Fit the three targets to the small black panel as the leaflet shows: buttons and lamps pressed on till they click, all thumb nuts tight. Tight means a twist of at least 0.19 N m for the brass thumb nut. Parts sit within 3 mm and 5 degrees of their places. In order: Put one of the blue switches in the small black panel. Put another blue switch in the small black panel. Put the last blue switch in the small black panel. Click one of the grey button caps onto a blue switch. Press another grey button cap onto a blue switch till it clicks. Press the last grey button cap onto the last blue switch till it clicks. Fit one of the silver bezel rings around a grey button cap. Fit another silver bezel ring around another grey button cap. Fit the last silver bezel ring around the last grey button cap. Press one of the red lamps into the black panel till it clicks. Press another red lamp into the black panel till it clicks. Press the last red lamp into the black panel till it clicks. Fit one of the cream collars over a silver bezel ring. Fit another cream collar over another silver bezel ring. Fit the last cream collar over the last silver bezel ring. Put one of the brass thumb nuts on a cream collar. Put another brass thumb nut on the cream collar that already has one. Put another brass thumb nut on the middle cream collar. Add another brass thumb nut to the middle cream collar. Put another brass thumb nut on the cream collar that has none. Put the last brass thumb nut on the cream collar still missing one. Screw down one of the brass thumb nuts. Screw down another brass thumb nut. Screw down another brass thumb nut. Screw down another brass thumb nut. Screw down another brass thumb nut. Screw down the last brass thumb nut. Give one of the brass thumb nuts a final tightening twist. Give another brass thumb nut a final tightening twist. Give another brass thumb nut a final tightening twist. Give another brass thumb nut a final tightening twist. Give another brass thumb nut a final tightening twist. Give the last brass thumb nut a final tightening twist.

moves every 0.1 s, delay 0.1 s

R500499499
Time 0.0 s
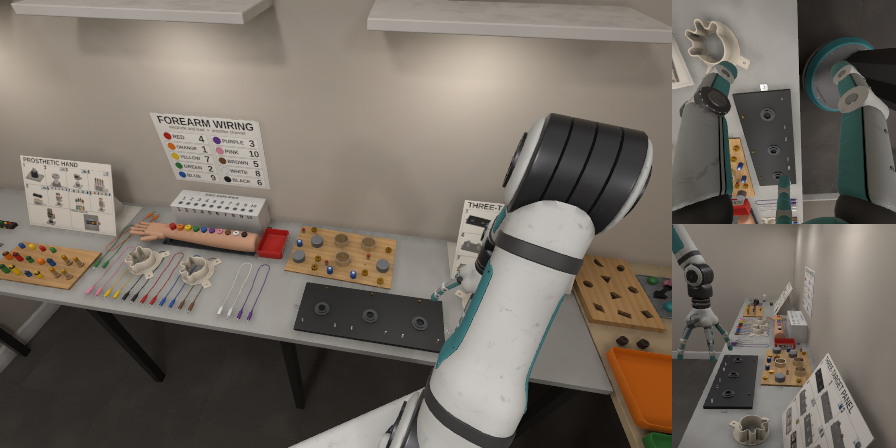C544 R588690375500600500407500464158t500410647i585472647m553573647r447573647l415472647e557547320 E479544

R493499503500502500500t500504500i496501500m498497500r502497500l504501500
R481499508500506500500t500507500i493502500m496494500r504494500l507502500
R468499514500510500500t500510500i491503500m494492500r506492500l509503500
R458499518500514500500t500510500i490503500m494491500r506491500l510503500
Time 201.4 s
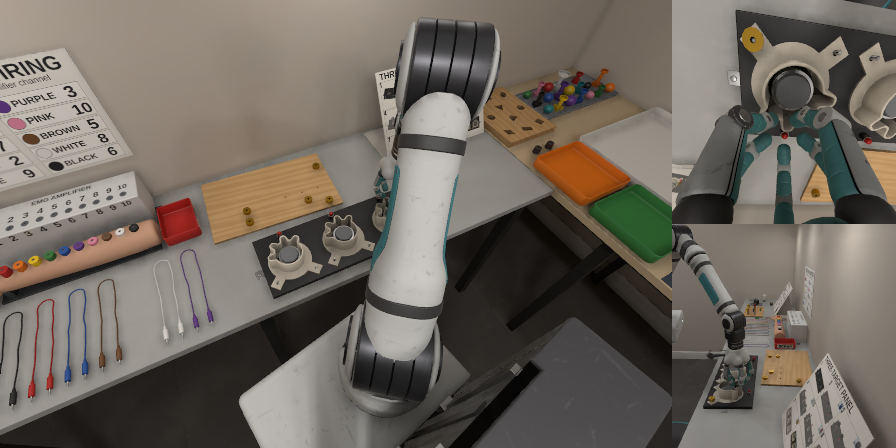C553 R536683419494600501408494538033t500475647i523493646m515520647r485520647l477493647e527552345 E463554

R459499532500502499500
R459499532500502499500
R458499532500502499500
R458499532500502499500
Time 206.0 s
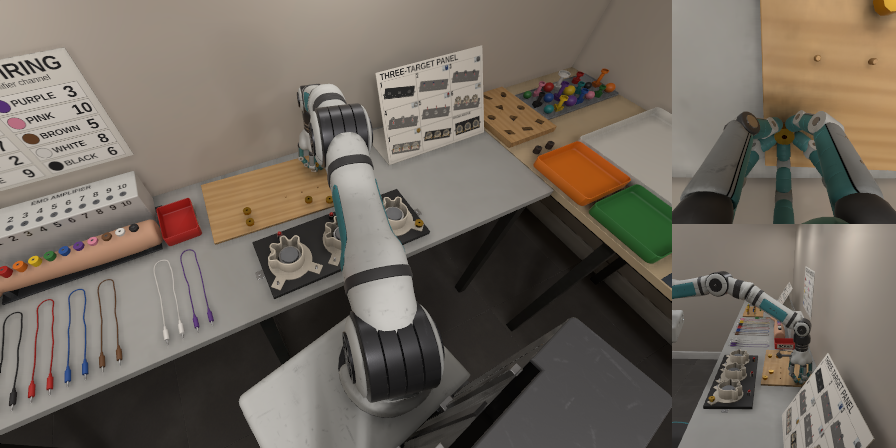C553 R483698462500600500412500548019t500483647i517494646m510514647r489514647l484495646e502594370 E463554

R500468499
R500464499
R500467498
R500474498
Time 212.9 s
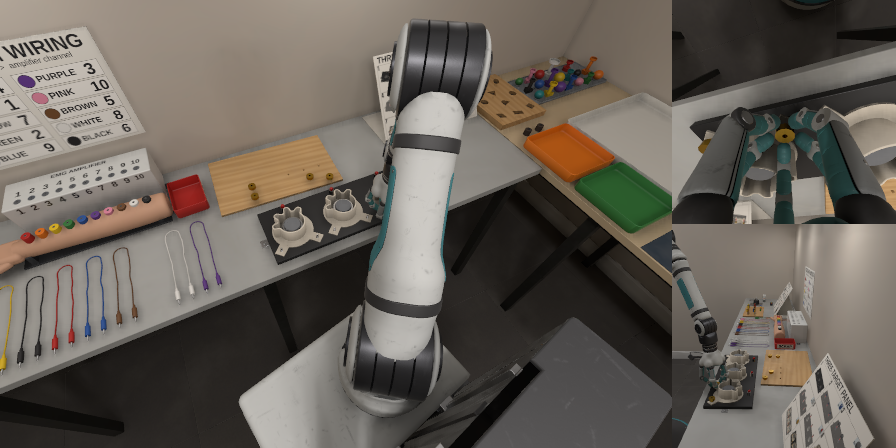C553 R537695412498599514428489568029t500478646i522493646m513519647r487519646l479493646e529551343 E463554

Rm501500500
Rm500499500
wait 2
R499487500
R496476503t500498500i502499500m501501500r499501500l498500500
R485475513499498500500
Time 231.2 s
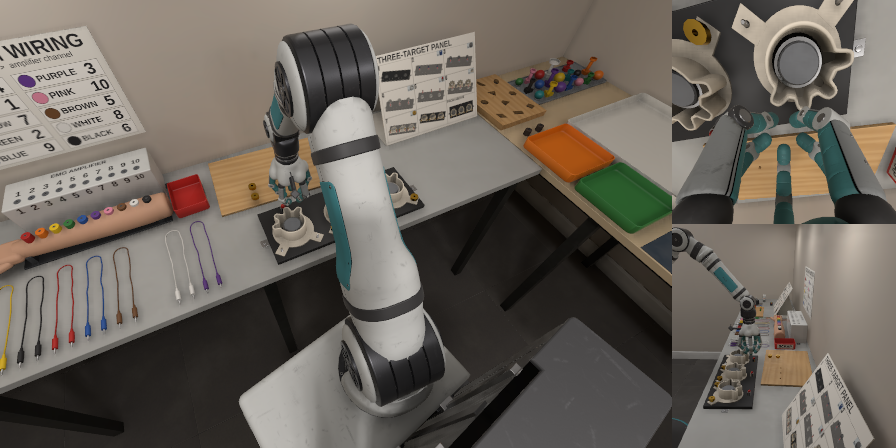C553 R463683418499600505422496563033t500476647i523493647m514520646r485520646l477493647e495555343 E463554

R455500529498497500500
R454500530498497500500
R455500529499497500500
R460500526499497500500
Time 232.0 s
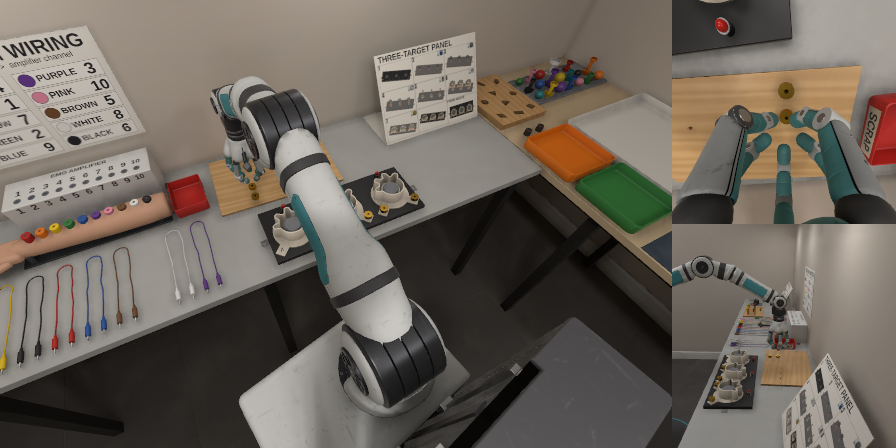C553 R432687438501600500418501557033t500476647i523493647m514520646r485520646l477493647e480583356 E463554

hold
R501499500
hold
R502501500
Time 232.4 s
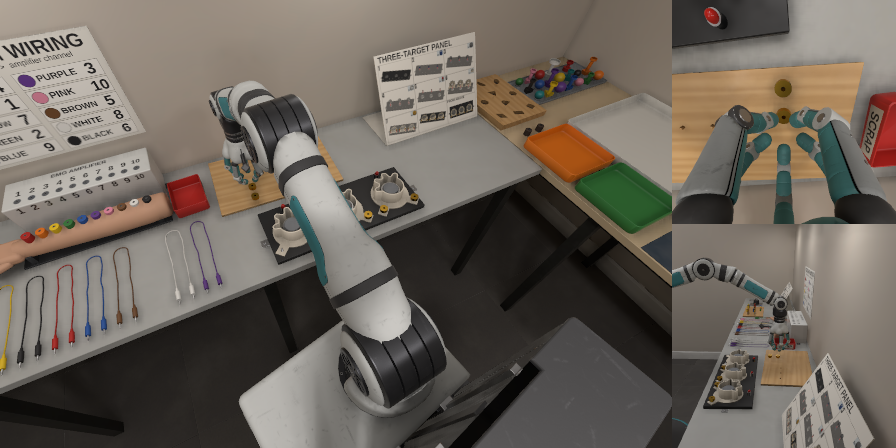C553 R432687438500600500418500557033t500476647i523493647m514520646r485520646l477493647e479583357 E463554

R502507500
R502515499
R501521499
R501522500
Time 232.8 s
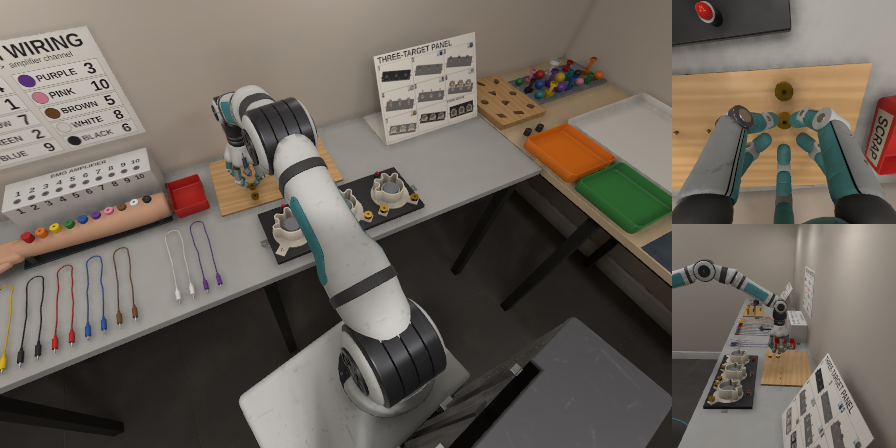C553 R432693438500600500418500557033t500476647i523493647m514520646r485520646l477493647e479586358 E463554

R501517499
R501510499
R501504499
hold
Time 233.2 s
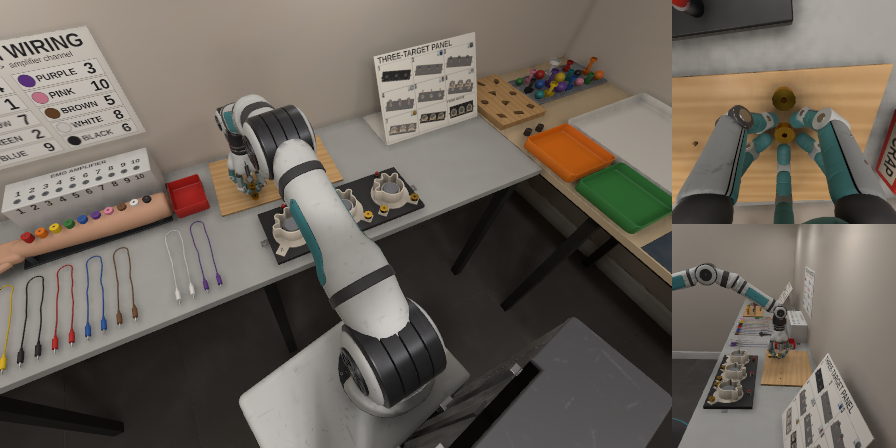C553 R432698438500600500418500557033t500476647i523493647m514520646r485520646l477493647e478589359 E463554

hold
Rt500504500i496501500m498497500r502498500l503501500
Rt500507500i493502500m496495500r504495500l507502500
Rt500510500i494502500m494492500r506492500l510503500
Rt500505500i494502499m497496500r503496500l505501500
Rt500500499i498500499m500499500r503496500l506501500
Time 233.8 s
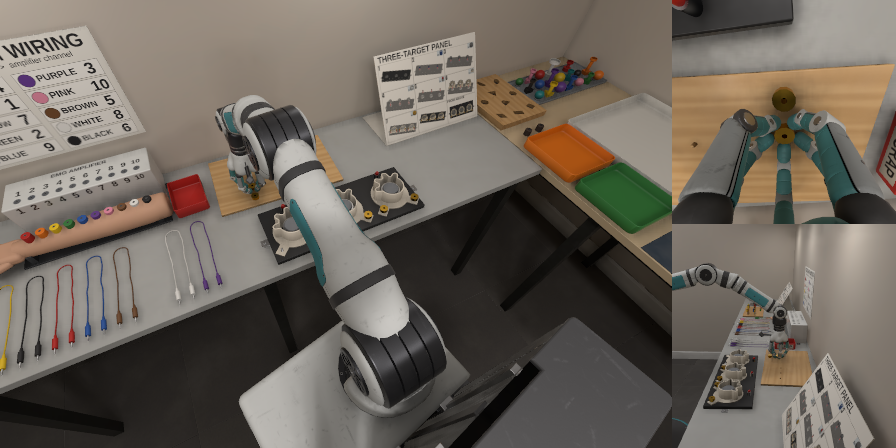C553 R432698438500600500418500557021t500482647i518494647m511516647r489515647l482495647e478589359 E463554

Rt500504498i495501497m497495497r502497498l505501497
Rt500508496i489503495m493490494r506492495l511503494
Rt500512494i484505491m490486491r508488491l515505490
Rt500512493i483505490m489486490r509488491l516506490
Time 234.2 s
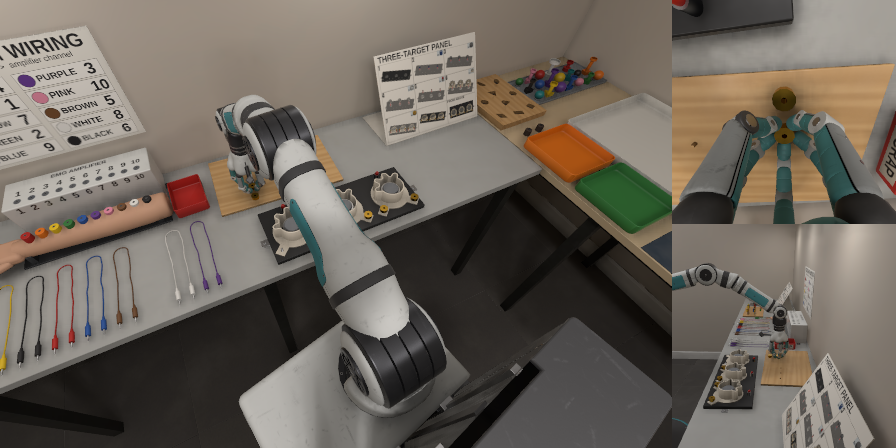C553 R432698438500600500418500557020t500483647i517494647m511515647r490514647l484494647e478589359 E463554

Rt500512494i484505491l515506491
hold
hold
R501486500
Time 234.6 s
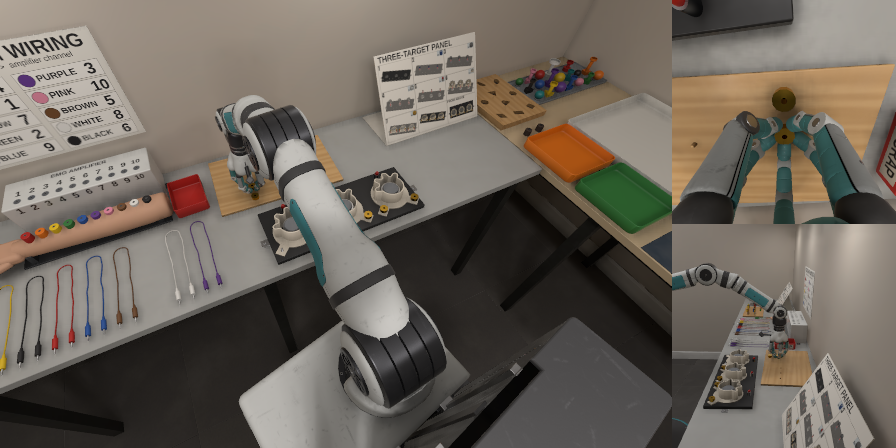C553 R432698438500600500418500557019t500483646i517495647m511515647r490514646l484495646e478589359 E463554

R502473498
R506463489501501501500
R511463479501502501500
R517473467502502500500
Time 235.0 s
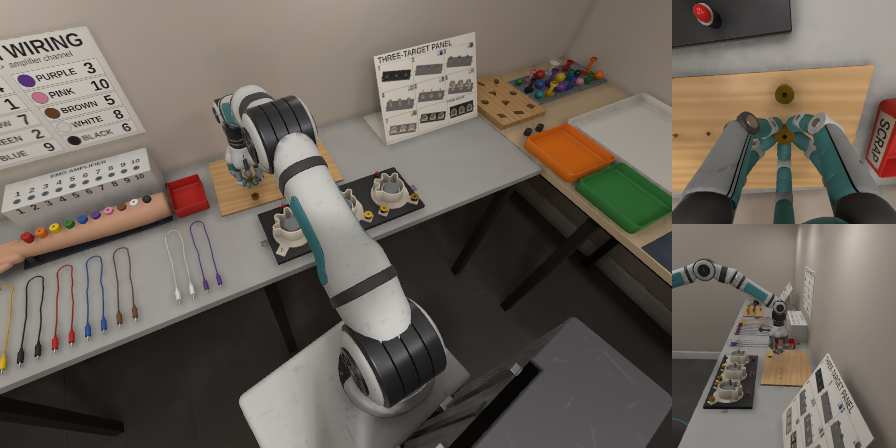C553 R434687435499600501419499558019t500483647i517495647m511515647r490514646l484495646e481576354 E463554

R521487458502503500500
R523495454502503501500
R524498453503503501500
R525499452503503500500
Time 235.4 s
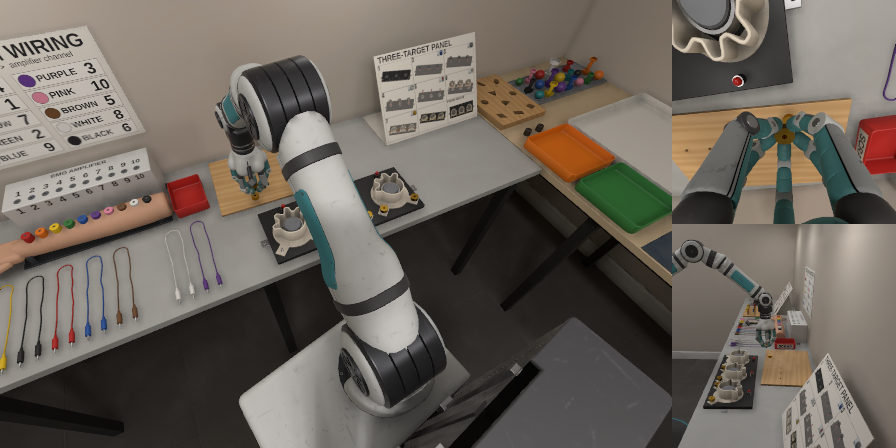C553 R444682415498600506421495562019t500483646i517495647m511515647r490514646l484495646e487557342 E463554

R525499451502504500500
R524499451502504500500
R524499452502503501500
R524500453502503501500
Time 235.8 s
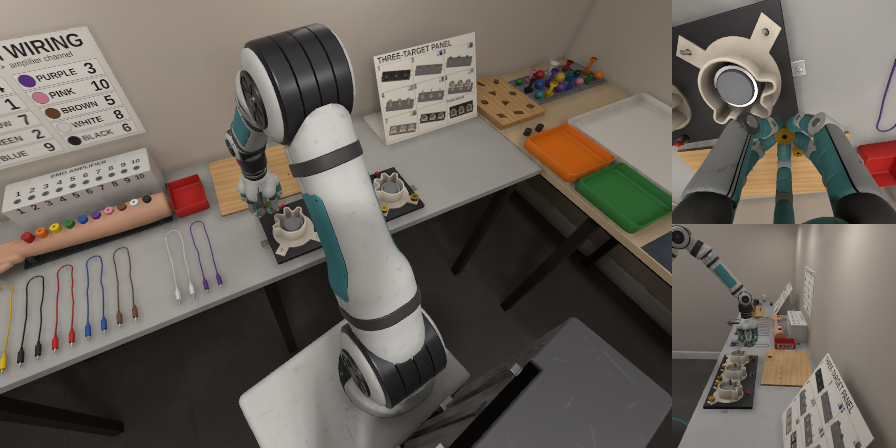C553 R453682397498599510424492565019t500483647i517495647m511515647r490514646l484495646e493545329 E463554

R523501455502503501500
R519504462501503500500
R515508472501502500500i484504491r508488492l514507491
R509511485
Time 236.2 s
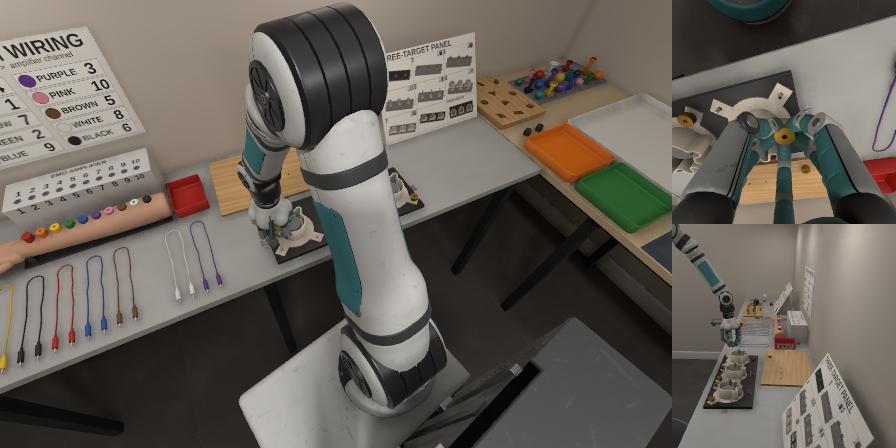C553 R461683380498599513427489568019t500483647i517495647m511515647r490514646l484495646e497540320 E463554

R504511494
R501508499
hold
hold
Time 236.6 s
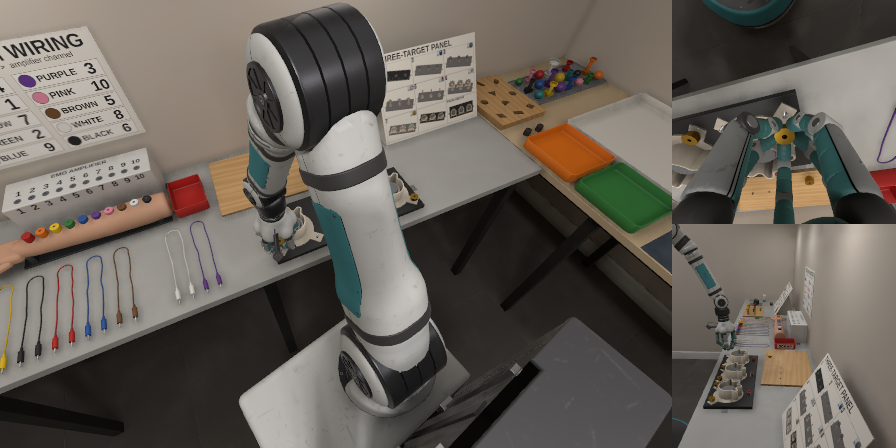C553 R463688377498599513427489568019t500483647i517495647m511515647r490514646l484495646e496541322 E463554

hold
hold
hold
R502499501
hold
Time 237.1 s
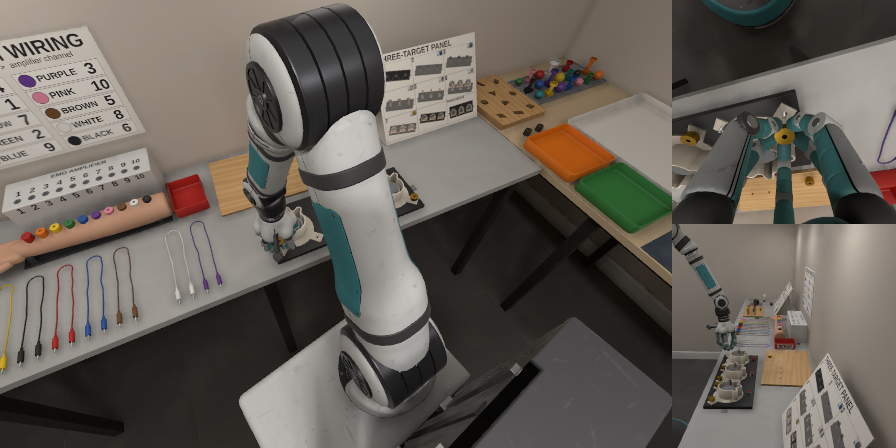C553 R463687377498599513427489568019t500483647i517495647m511515647r490514646l484495646e496541322 E463554

hold
hold
R501506499500500501500
R500512499
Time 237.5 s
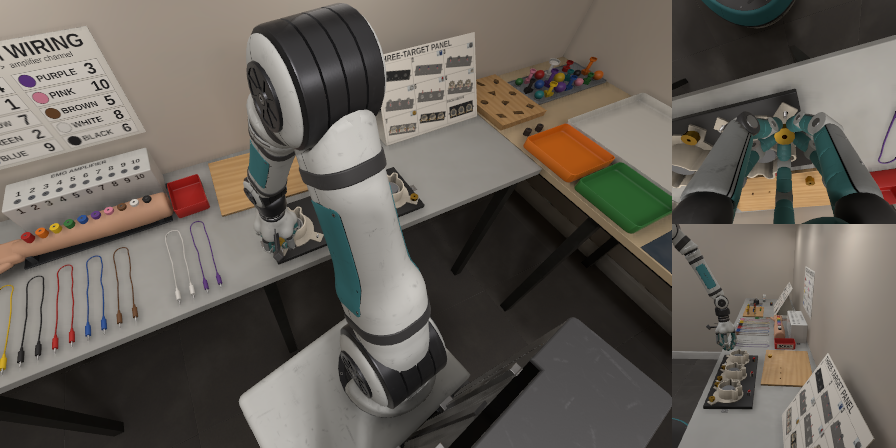C553 R463688377497599513428489568019t500483647i517495647m511515647r490514646l484495646e496541323 E463554

R500513499500500501500
R501509500
R502507500
R501505500
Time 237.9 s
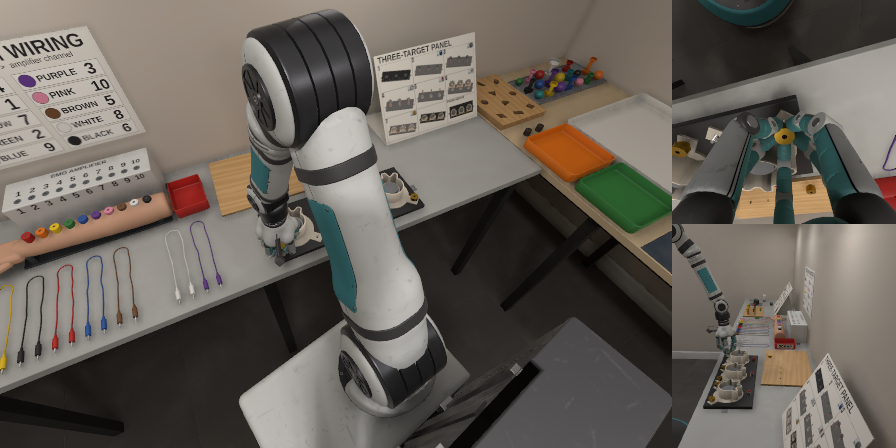C553 R463693377496599513428488568019t500483647i517495647m511515647r490514646l484495646e494543326 E463554

R501504499
R501504500
R501502500
hold
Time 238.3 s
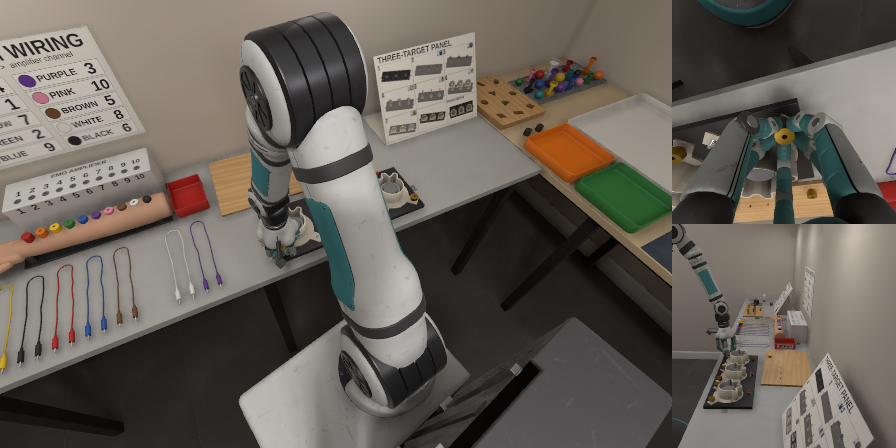C553 R463695377496599513428488568019t500484646i517495647m511515647r490514646l484495646e493544327 E463554

hold
Rt500506497i492502496m494492495r504494496l507503496
Rt500499500i499500500m500499500r500499500l501500500
Ri501500500m500501500r500501500l499500500
Rt500499500m500501500
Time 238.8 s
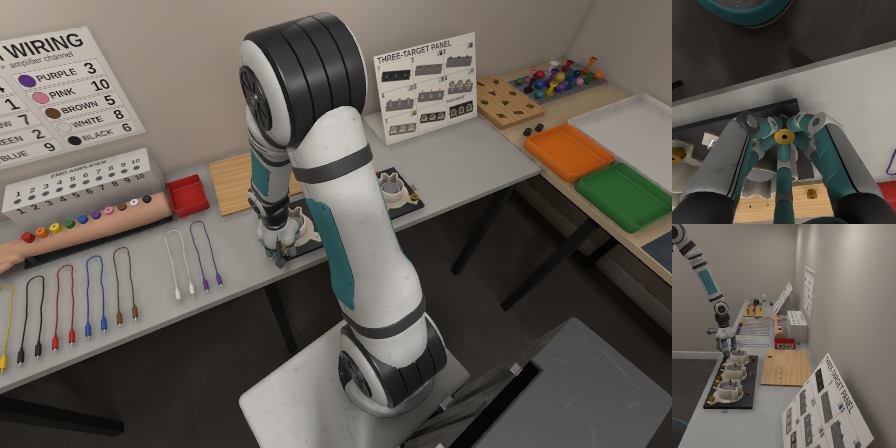C553 R463695377496599513428488568022t500482647i518495647m512516648r489515647l482495647e493544327 E463554

Ri501500499m500500499r500500499l499500499
Rt500499499m501501499r499501499
Rt500496499i504498499m503503499r497503499l496499499
Rt500495500
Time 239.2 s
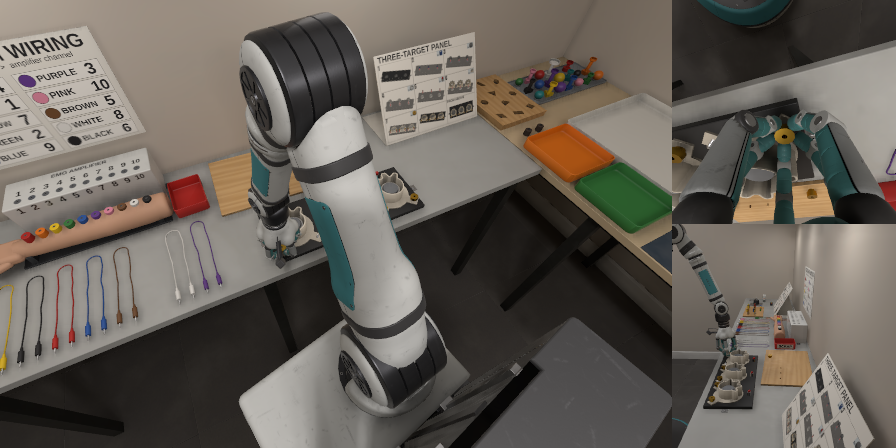C553 R463695377496599513428488568025t500481646i520494646m513517647r489516646l481494646e493544327 E463554

Rt500497500i503499500m502502500l497499500
Rr499501501
hold
Rm499500500
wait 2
R501487500
R499475503t500498500i501499500m501501500r499501500l498499500
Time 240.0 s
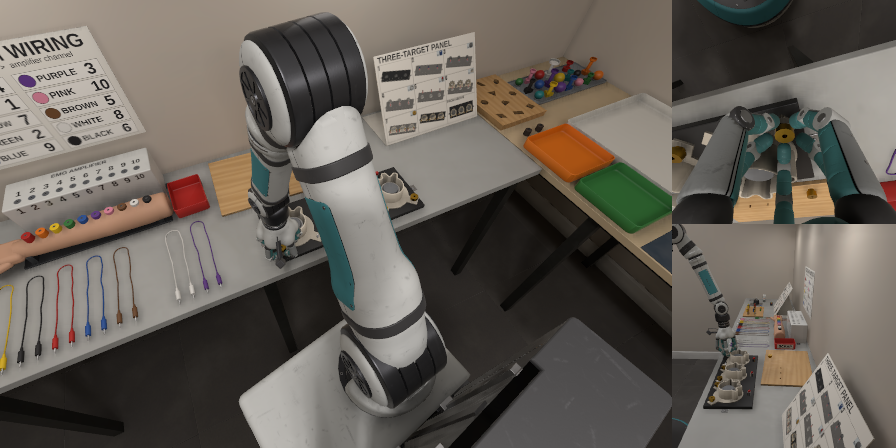C553 R463695377496599513428488568030t500478646i522493646m514519646r487518646l478494646e494543326 E463554

R492474517499498500500
R483480534497496499500
R478489544496494498500
R477496546497493498500
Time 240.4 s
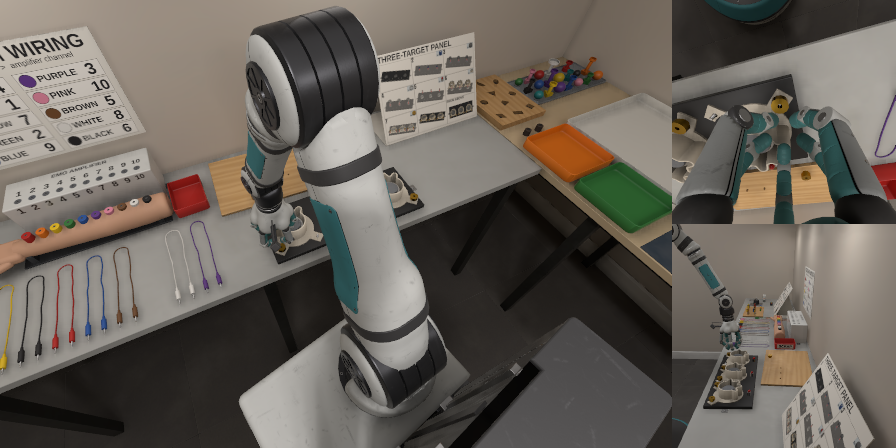C553 R457685387497599511425491565033t500476646i523493646m514520646r486519646l477493646e493545328 E463554

R476499547497493499500
R476499547497493499500
R477499547497493499500
R477500546497493499500
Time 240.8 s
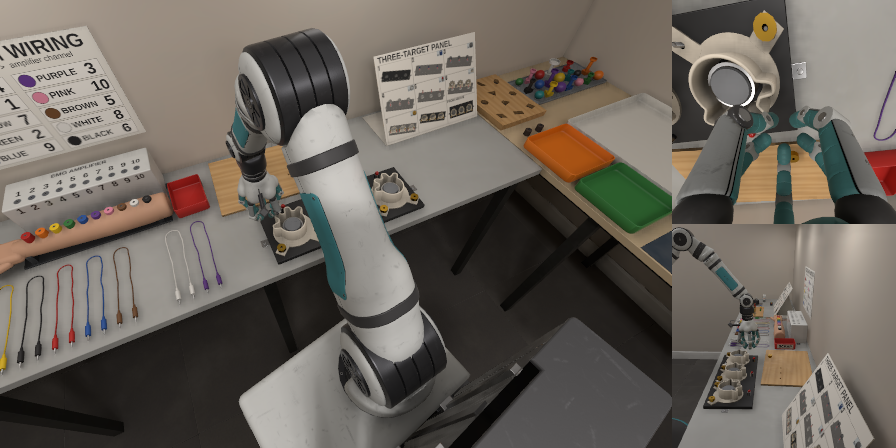C553 R445685410499600504417497556033t500476646i523492646m514520646r486519646l476493646e487556340 E463554

R479500542498494499500
R482501536498495500500
R487503526499496500500
R492505517499497500500
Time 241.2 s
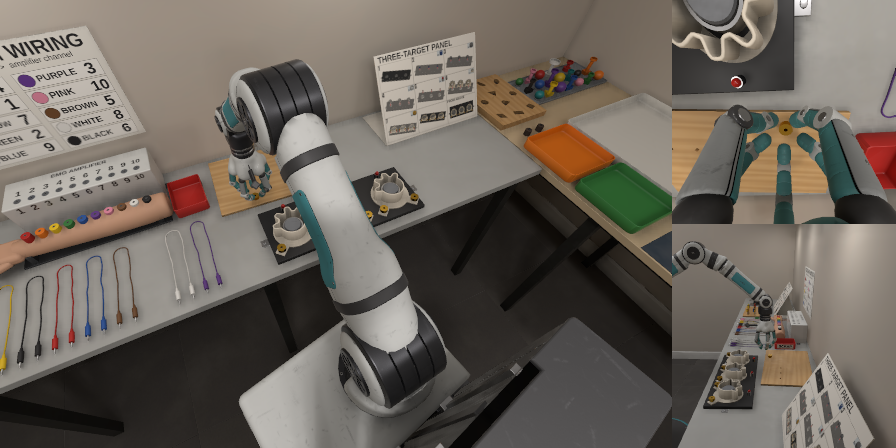C553 R438685424500600500413500550033t500476646i523492646m515520646r486519646l476493646e482570350 E463554

R496503508500498500500
hold
hold
hold
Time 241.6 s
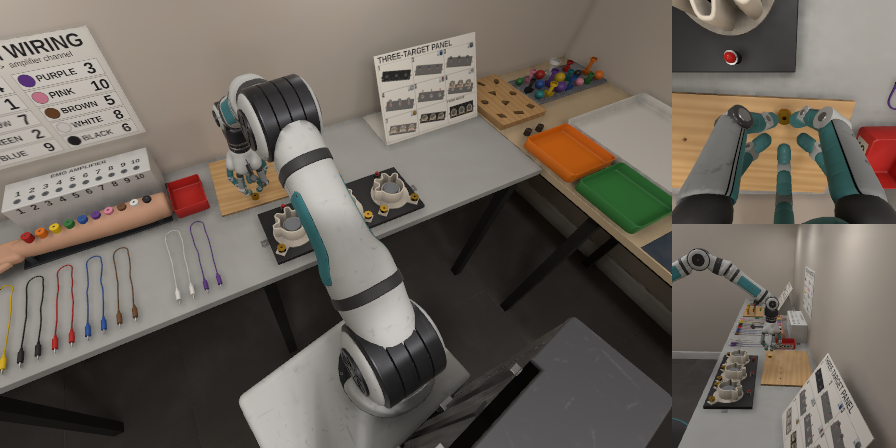C553 R436687427500600500412500548033t500476646i523492646m515520646r486519646l476493646e481572352 E463554

R501507500
R501516500
R501522500
R500521500
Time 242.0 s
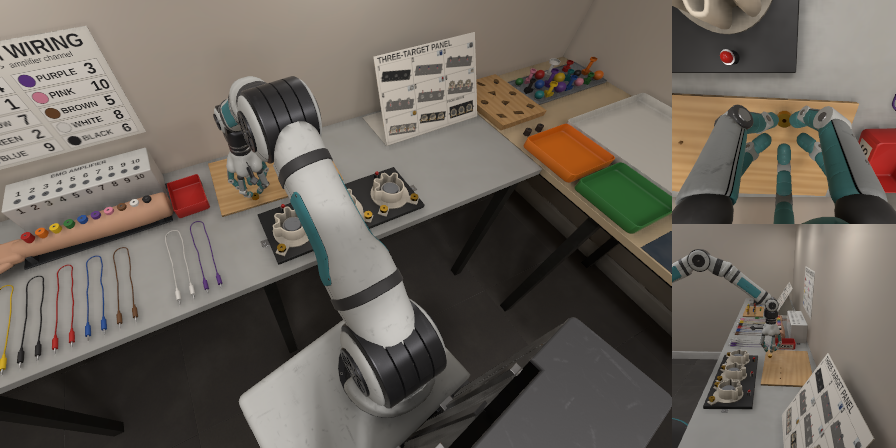C553 R436691427500600500412500548033t500476646i523492646m515520646r486519646l476493646e480576353 E463554

R501516499
R501510499
R501504499
hold
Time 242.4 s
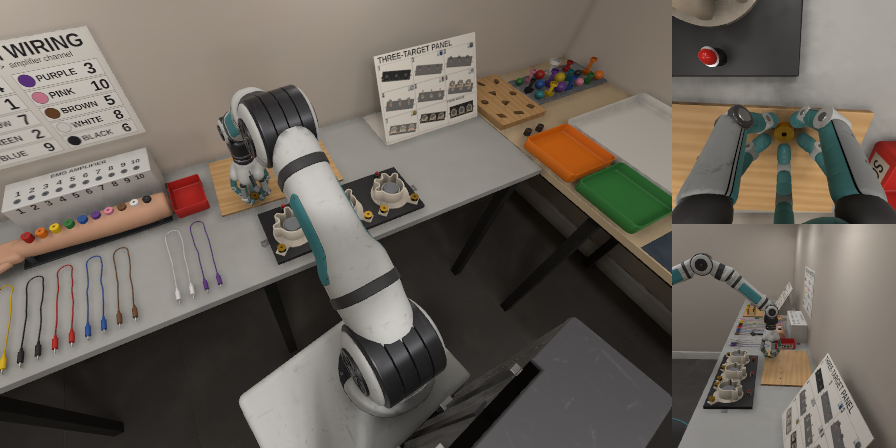C553 R436698427500600500412500548033t500476646i523492646m515520646r486519646l476493646e480578354 E463554

hold
Rt500501500i499500500m499499500r501499500l501500500
Rt500504500i496501500m497496500r503496500l504501500
Rt500508500i493502500m495493500r505493500l507502500
Rt500510500i490503500m494491500l510503500
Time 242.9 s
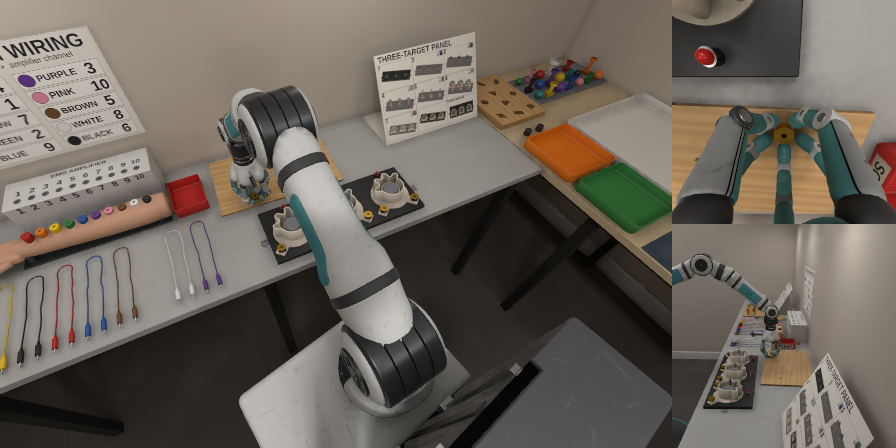C553 R436698427500600500412500548026t500479646i521493646m512518647r488517647l479493646e480578354 E463554

Rt500504500i496502500m497496500l504501500
Rt500498500i499500500m500499500r500500499l505501500
R501500500t500504498i495502497m497495497r504494497l504501498
Rt500509495i489503494m493490493r507490493l510503494
Rt500512494i486505492m491488492r509487492l512504492
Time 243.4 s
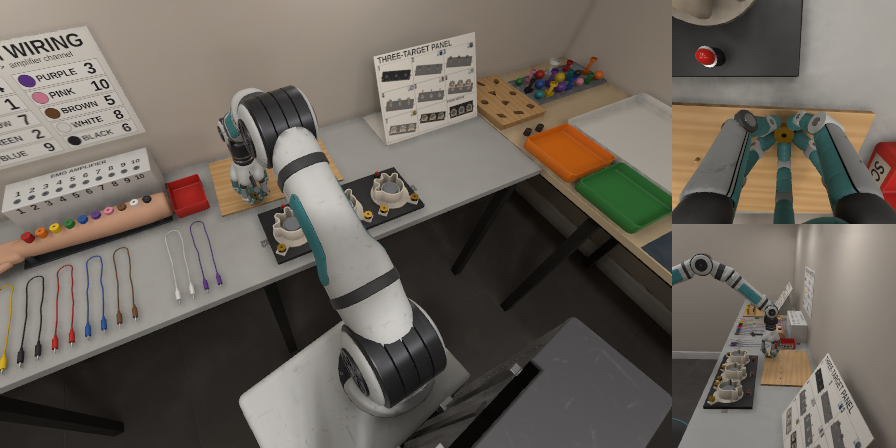C553 R436698427500600500412500548021t500481647i518494647m511515647r489515647l483494647e480578354 E463554

Rt500509496i489504494m493490494r507490494l510503494
hold
hold
R501487500
R502474499
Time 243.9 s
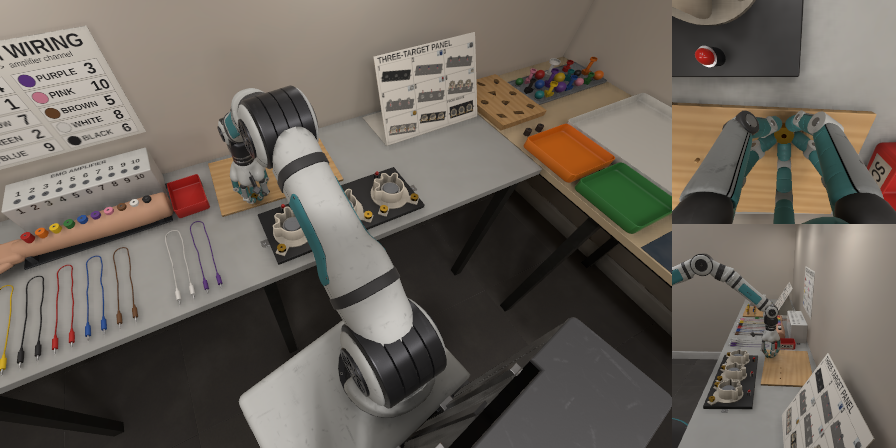C553 R436698427500600500412500548019t500482647i517494646m510514647r490514647l484495646e480577354 E463554

R509465494500499501500
R518464487500498502500t500509495i489505494m493489493r507489493
R528473479501497502500t500510495l511503494
R536486473501497502500t500511494i487505492m492488492r508488492l512504493
